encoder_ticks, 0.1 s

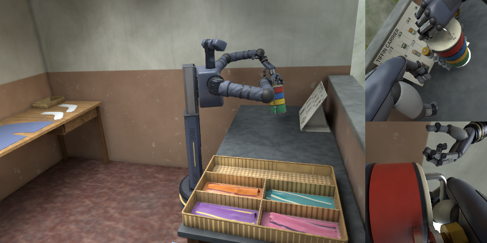R joints 80 27 -87 110 -3 -42 23, 604 78 1073, 94 13 -33, 0 93 36, 0, tips 16 69 111, 23 43 122, 5 37 117, -10 42 57, -22 41 52. L joints 115 61 -102 97 116 -63 -21, 541 242 1080, 0 0 -100, -57 82 0, 46, tips 15 -16 124, 23 -77 126, 6 -77 125, -10 -40 66, -22 -39 59. Torso joints 655. Base. Camera -105 -2141 1630, -4 94 -34, 100 1 -8
2960,2352,1063,3305,2017,1573,2314,0,16,69,111,23,43,122,5,37,117,-10,42,57,-22,41,52,3357,2737,888,3156,3369,1327,1810,46,15,-16,124,23,-77,126,6,-77,125,-10,-40,66,-22,-39,59,655,0,0,2048

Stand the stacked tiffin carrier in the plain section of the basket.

2959,2353,1057,3310,2033,1568,2308,0,19,78,105,19,32,116,5,34,116,-10,43,56,-21,41,51,3359,2740,888,3162,3367,1328,1814,46,15,-16,124,23,-77,126,6,-78,125,-10,-40,66,-21,-39,59,656,0,0,2048
